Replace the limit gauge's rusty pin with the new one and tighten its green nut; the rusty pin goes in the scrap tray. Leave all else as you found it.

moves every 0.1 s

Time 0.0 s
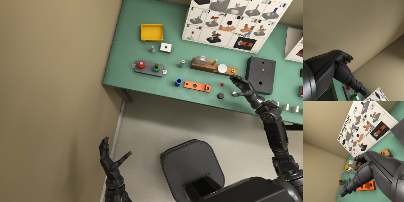C581 R594711300402488519515528595080t513490603i518589604m503589605r489590602l476588586e662741207 L470678236550487586587504450081t513510603i518411604m503411605r489410602l476412586e494737139

R501499499 L501499499
R501498499 L501498499
R501494499e500494500 L501494499e500494500
R500488499e500488500 L500488499e500488500
R500480499e500480500 L500480499e501480500
R500474499e500475500 L501474499e500475500
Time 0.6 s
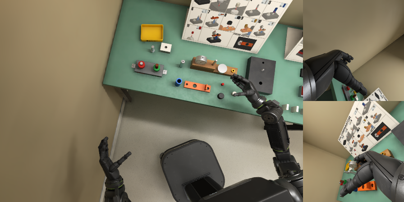C581 R594708300402488519515529595080t513490603i518589604m503589605r489590602l476588586e662738207 L469675236550487586587504450081t513510603i518411604m503411605r489410602l476412586e494735139

R501468499e499472502 L501467499e497471502
R501465499e499471503 L501465499e496470502
R501466499e499471502 L501466499e497470502
R500468499e500471501 L501469499e499471500
R500470499e500471500 L501470499e500471500
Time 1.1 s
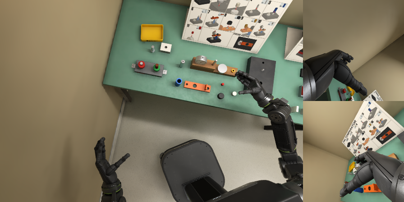C581 R594695300402488519515528595080t513490603i518589604m503589605r489590602l476588586e661727208 L470663236550487586587504450081t513510603i518411604m503411605r489410602l476412586e493723139

R501470499e500471500 L501470499e500471500
R501470499e500471500 L500470499e500471500
R501471499e500471500 L500471499e501471500
R500471499e500471500 L500471499e501471500
R500471499e500471500 L501471499e501471500
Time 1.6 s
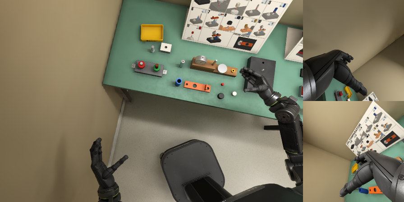C581 R594684300402488519515528595080t513490603i518589604m503589605r489590602l476588586e661716208 L469651236550487586587504450081t513510603i518411604m503411605r489410602l476412586e493712139

R501471499e500471500 L501470499e500471500
R501471499e500471500 L501471499e500471499
R501470499e500471500 L501470498e500471500
R501470499e500471500 L501470498e500471500
R501471499e500471500 L501471499e501471500
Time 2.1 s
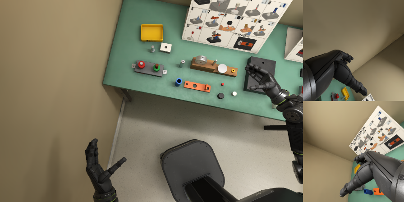C581 R594672300402488519515528595080t513490603i518589604m503589605r489590602l476588586e661705208 L470640236550487586587504450081t513510603i518411604m503411605r489410602l476412586e493700139

R501471499e500471500 L501471499e501471500
R500472499e500471499 L501472499e501471499
R500475499e501471498 L501475499e503472498
R500480499e501474497 L501480499e504476497
R501487499e501482498 L500487499e504484498
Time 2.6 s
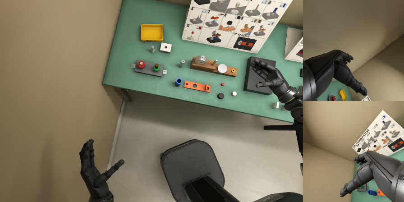C581 R594662300402488519515529595080t513490603i518589604m503589605r489590602l476588586e661693207 L470630236550487586587504450081t513510603i518411604m503411605r489410602l476412586e494689139

hold
hold
L501498499
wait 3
Rr500498500
Ri501500500m501500500r500479500l501492504
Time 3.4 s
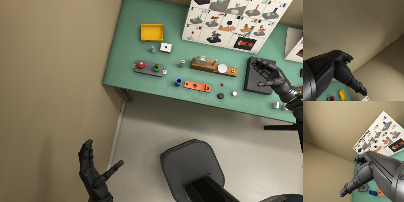C581 R594661300402488519515528595080t513490603i518589604m503589605r489590602l476588586e662691207 L470628236550487586587504450081t513510603i518411604m503411605r489410602l476412586e494687139

Ri502500500r501453487l503466504
Rm502500500r502449465l506447486
Rr502466454l505455465
Rr501489468l503478463
Rr501499485l500497477
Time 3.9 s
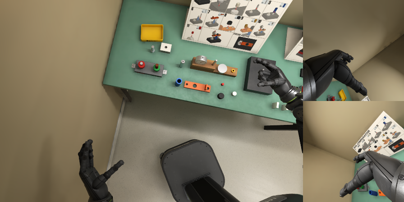C581 R594661300402488519515528595080t513490603i520589604m505589605r491534560l482532560e662691207 L470628236550487586587504450081t513510603i518411604m503411605r489410602l476412586e494687139

Rr500500496l500501491
hold
Rr500500499l501500498 Lr500502500
Li501500500m501500500r500521501l501508504
Rl500500499 Li502500500r501546487l503534504
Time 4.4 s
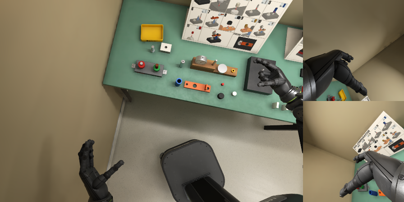C581 R594661300402488519515528595080t513489603i520589604m505589605r492534556l482533551e662691207 L470628236550487586587504450081t513510603i518411604m504411605r489422603l477416588e494687139

Lm502500500r502551465l506553486
Lr502535454l505545465
Ll503523463
Lr501502488l500504476
Lr500500498l500500493
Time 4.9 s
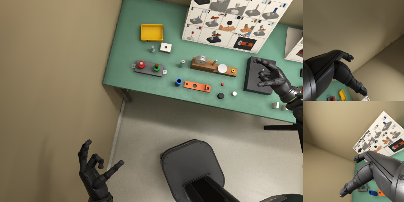C581 R594661300402488519515528595080t513489603i520589604m505589605r492534556l482533550e662691207 L470628236550487586587504450081t513511603i520411604m505411605r492467558l482468553e494687139

R499501498501499499500t500503501i500494501m500497500 L501502500499500501500t500497501i500506501m500503500r500499498l500499496
R493506494503497493500t500509501i500488501m500491500 L504512502496499502500t500491501i500512501m500509500
R485513490505494487500t500511501i500487501m500488500 L507523506492498504500t500489501i500514501m500512500
R480517486507491482500t500511500i500495500m500488500 L510531508489498505500t500488500i500512500m500512500
R477520484508490480500t500504500i500496500m500495500 L511535510487498505500t500489500i500510500m500512500
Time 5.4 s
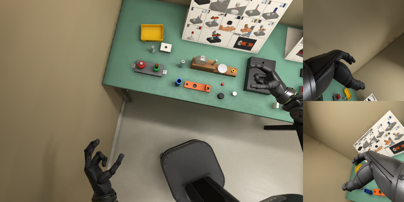C581 R589665297401501512512522597062t513502604i520576606m505577605r492534556l482533550e663690208 L471635238549496587587503451060t513498604i520427606m505424605r492466556l482467550e496688137

R476520484508489478500t500502500i500501500m500499500 L511537510487498505500t500489500i500504500m500510500
R475521484508489478500t500512500i500493500m500495500r500500499l500500499 L511537510487498506500t500493500i500504500m500505500
R474521484508489478500t500503500i500499500m500498500r500500499l501500500 L511538510487498506500t500498500i500501500m500501500
R474521483508489478500t500511500i500495500m500494500l500500499 L511538510486498506500t500488499i500507499m500505499r500500499l501500499
R474520483508489478500t500496500i500502500m500501500r500500501l500500501 L511538511486497506500t500499500i500501500m500502500r500501500l501500500
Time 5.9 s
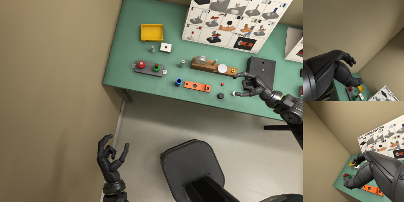C581 R579674291404529500502509600050t513510605i520572606m505572605r492534555l482533550e666688213 L475651242546515588588501453040t513486604i520434605m505433605r492466555l482467550e500689136

R474521483508489477500 L512537511486497506500t500490499i500505499m500506499r500500499l500500499
R474521483508489478500 L512537511487497505500t500505500i500497500m500499500r500500501l500500501
R474521483508489478500 L512537511487498505500t500504500
R474521483508489478500 L511537510487498505500
R474520483508489478500 L511537510486498506500
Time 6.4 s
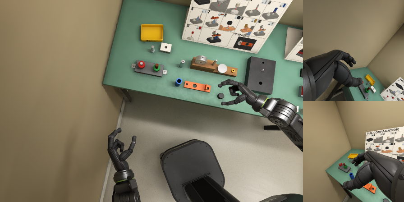C581 R569684284418557491489499599057t513505605i520574606m505574605r492534556l482533551e663688220 L480667247541533585590500457043t513488604i520432605m505433605r492466556l482467551e504692138

R473520483508489478500 L511537510486498506500r500500499
R473521482508489478500 L512537511486498506500
R473521482509489478500 L512537511486498506500
R473521482509489478500 L512537511487498506500
R473521482508489478500 L512537511487498506500
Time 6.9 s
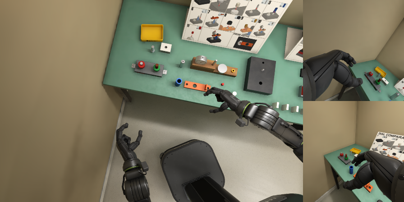C581 R558693277440579489473494596057t513505605i520574606m505574605r492534556l482533551e655689227 L484682251535551578591499459044t513489604i520432605m505433605r492466555l482467551e509694142

R472521482508489478500 L511537511487497506500
R472521482508489478500 L512537512486497505500
R472522482508489478500 L511537512486497505500e511506516
R472522482508489478500 L512538512487498506500
R470521481508489478500e466494526 L512538511487498506500
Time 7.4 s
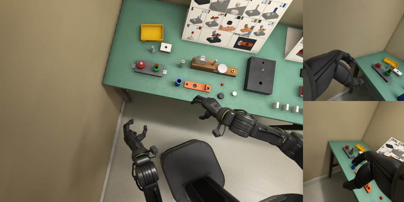C581 R548703271468594491457494590057t513505605i520574606m505574605r492534556l482533551e642690234 L488698256528567569593499463044t513489604i520432605m505433605r492466555l482467551e514697148

R469520480508488479500e474465562 L512537511487498506500e504504515
R471520480508489480500e474436590 L512536511487498505500e498502515
R477522484508490480500e467418593 L511536512487498505500e498502516
R484522490507493481500e458421574 L511535512488498505500e496501516
R492516496505496486500e466442545 L508526508491498504500e496500512
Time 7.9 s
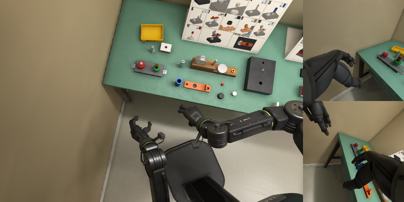C581 R537711264495600499444498583057t513505605i520574606m505574605r492534556l482533551e629671261 L492713261521580557594500465044t513489604i520432605m505433605r492466555l482467551e515698154

R498508498502498492500 Le496500507
hold
hold
hold
hold
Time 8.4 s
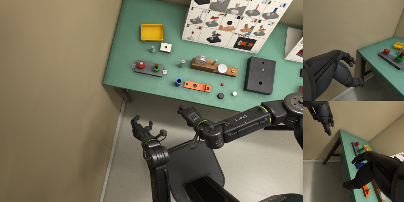C581 R537713264500600500443500582057t513505605i520574606m505574605r492534556l482533551e624662266 L492715261519582554594500466044t513489604i520432605m505433605r492466555l482467551e514698156

hold
B504503497
R500499499 B512509491
B521516485
R497501502500500499500 B529523479
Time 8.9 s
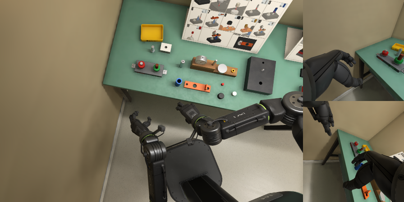C581 R535712269499600500446499584057t513505605i520574606m505574605r492534556l482533551e621662269 L490715268521582554593501463044t513489604i520432605m505433605r492466555l482467551e509698161

R496501502 B537528474
B543533469
B548536466
B552539463
B555540461
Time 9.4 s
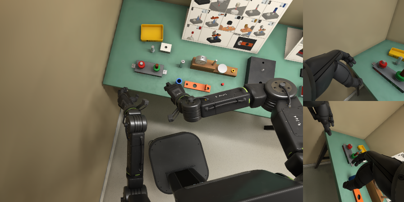C581 R521712291500600500456500590057t513505605i520574606m505574605r492534556l482533551e608662280 L476715296527582551588500452044t513489604i520432605m505433605r492466555l482467551e485698185

B556541460
B555541461
B553539463
B549536465
B544533468
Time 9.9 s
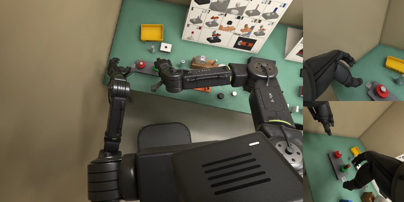C581 R510713319500600500469500595057t513505605i520574606m505574605r492534556l482533551e595662295 L466715329534582546581500441044t513489604i520432605m505433605r492466555l482467551e459698218

B538529473
B531523478
B522517484
B513511490
hold
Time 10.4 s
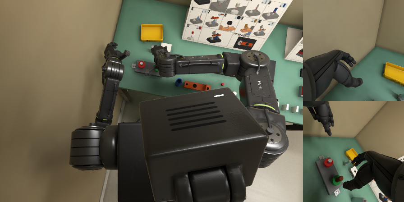C581 R506713331500600500475500597057t513505605i520574606m505574605r492534556l482533551e589662303 L463715345537582544577500436044t513489604i520432605m505433605r492466555l482467551e448698237

hold
hold
hold
hold
hold
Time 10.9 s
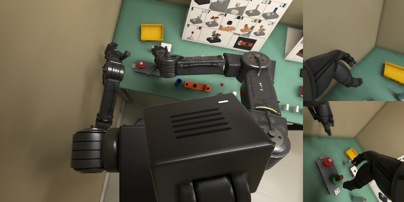C581 R507713331500600500475500597057t513505605i520574606m505574605r492534556l482533551e589662303 L464715344537582544577500436044t513489604i520432605m505433605r492466555l482467551e448698237

hold
hold
hold
hold
hold
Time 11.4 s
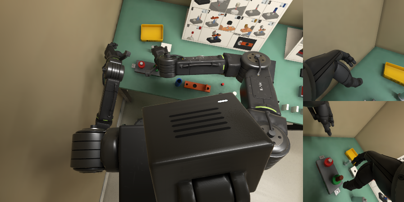C581 R507712331500600500475500597057t513505605i520574606m505574605r492534556l482533551e589662303 L464715344537582544577500436044t513489604i520432605m505433605r492466555l482467551e448698237

R500502499500501500500m500499500
R501513498500507500500i500501500e494495505
R502526497500513500500t500512499i500495500m500494499r500500499l501500499e486490510
R503538497500519500500t500502500i500499500m500498500e478487513
R503543498500522500500t500508500i500496500m500495500l500500499e471488513
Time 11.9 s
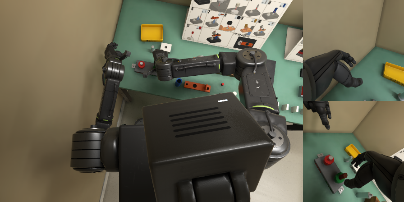C581 R507721330500600500489500599048t513510605i520572606m505571605r492534555l482533550e586660305 L464715344537582544577500436044t513489604i520432605m505433605r492466555l482467551e448698237

R503543499500522500500t500497500i500499500m500501501e468493510
R502541499500521500500e468498506
R502536499501519500500m500502500l500500501e471503502
R502532499501517500500e474506499
R501522499501512500500e482505498
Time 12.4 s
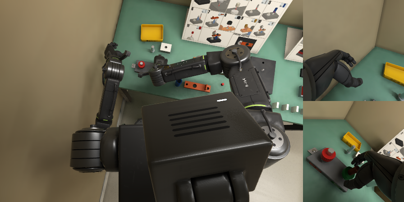C581 R508736330500600500515500599050t513508604i520571606m505571605r492534555l482533550e574660308 L464715344537582544577500436044t513489604i520432605m505433605r492466555l482467551e448698237

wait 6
R501499499
R501499498
hold
hold
hold
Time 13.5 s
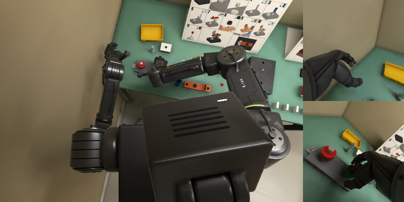C581 R508738330500600500519500598050t513508604i520571606m505571605r492534555l482533550e571661307 L464715344537582544577500436044t513489604i520432605m505433605r492466555l482467551e448698237

R501499499500499500500t500503500i500498500m500497500
R501499499500498500500t500509500i500493500m500492500
R501499499500497500500t500512500i500489500m500488500
R501499499500496500500t500511500i500488500m500488500
R501500499500491500500t500504499i500497499m500498499l500500499
R501500499500484500500t501518495i499492498m500493497r500500499l500500498
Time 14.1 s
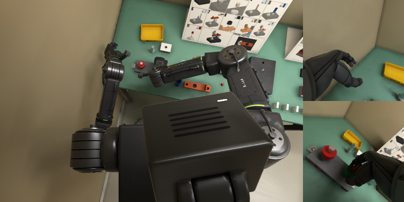C581 R508738330500600500515500599031t513517605i520561606m505560606r492534555l482533550e572660308 L464715344537582544577500436044t513489604i520432605m505433605r492466555l482467551e448698237

R500500499500475500500t503534487i498484495m499486494r500500497l501500498e513486507
R500499499500466500500t505541480i498478493m499481492l501500498
R500499500500454500500l501501498e522474510
R500499500499443500500t505542478i498475491m500479491r500500498l501500498
R500499500499435500500r500500498l500500498
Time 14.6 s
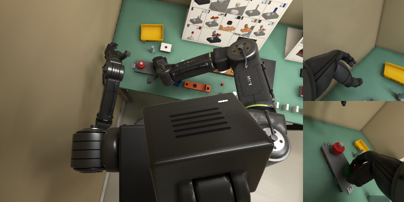C581 R508738330500600500467500594027t513520604i520560605m505559604r492534552l483533547e579653311 L464715344537582544577500436044t513489604i520432605m505433605r492466555l482467551e448698237

R500499499499431500500t505540480i497477492m500480492r500500498l500500498
R500499498500430501500t506537483i497480494m499482493r500500498l500500498
R500499498500430501500t506534486i497483495m499484494r500500498
R500498498500430501500t506530488i498484496m499485495r500501498l500501498
R500498499500430501500t506528490i498485496m499487496e457473509
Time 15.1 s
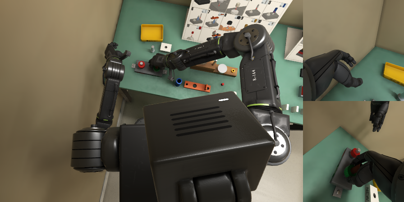C581 R508738330500600501404500530027t511520604i520560605m506559605r492534549l482533544e578638315 L464715344537582544577500436044t513489604i520432605m505433605r492466555l482467551e448698237

R499498498500430500500t506527491i498486496e460492504
R500498498499430499500t505526491i498487496m500489496r499501499l500501499e468511498
R501499497500430498500t504525492i498488497m500491497e472528494
R502499497500430498500t502524493i499490498m500493498e471538489
R502499498500431498500r500501499e464544484
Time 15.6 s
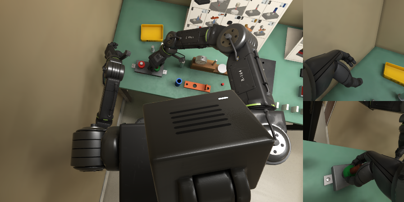C581 R507738330498600501421499439028t514518605i519559605m505557605r491535547l482535543e566641315 L464715344537582544577500436044t513489604i520432605m505433605r492466555l482467551e448698237

R502499498500435498500i499489497m500493497e457543480
R503500498500453498500
R503500498500473498500t501524493m500492497
Rt501527491i499486496m500490496
Rt503531488i499485495m500488495
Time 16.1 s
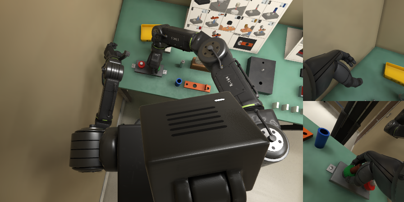C581 R507738330500600500469500405028t513519604i520560605m504558605r492536547l482535543e554652310 L463715344537582544577500436044t513489604i520432605m505433605r492466555l482467551e448698237

Rt503532488i498484495m500487495
hold
Rt504525492i499487497m500489496
R502499498500503500500t501509498i500496499m500496499
R502499498500509500500t500499500i501500500m500501500e512504501
R502500498500526500500t500499500i500501500m500501500
